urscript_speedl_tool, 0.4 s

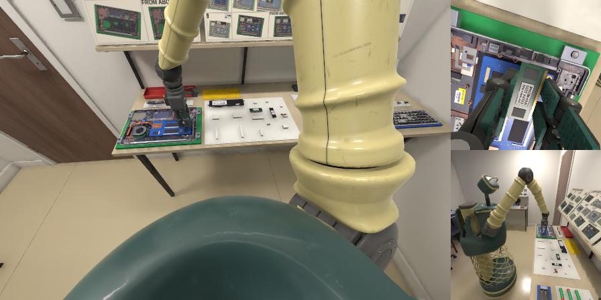R -188 475 514, 1 100 -2, 8 -2 -100, 29. Base. Head -27 54. Camera 540, 0 81 59, 100 0 0

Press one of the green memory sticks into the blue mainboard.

speedl(in_tool([-0.148, 0.023, 0.027, -0.02, -0.01, 0.00]), a=5)
rq_move(207)
set_base([0.000, 0.000, 0.000])
set_head([0.00, 0.00])
